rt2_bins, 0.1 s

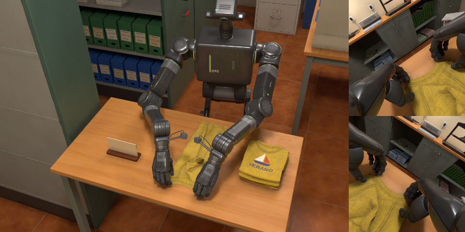R 676 -153 18, -4 21 -98, 100 -1 -5, 35, tips 15 22 124, 21 72 125, 4 72 125, -13 73 122, -28 74 109. L 704 -20 18, -11 -18 -98, -95 30 5, 35, tips 15 -22 124, 21 -72 125, 4 -73 125, -12 -73 121, -28 -73 109. Base. Camera 1717 156 1260, -75 -20 -64, -22 98 -5

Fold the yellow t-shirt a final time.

0 127 128 128 128 128 128 181 128 129 128 128 127 128 128 128 128 128 127 128 128 126 128 127 128 128 128 128 128 182 128 128 128 128 129 128 128 129 128 128 129 128 128 129 128 128 128 128
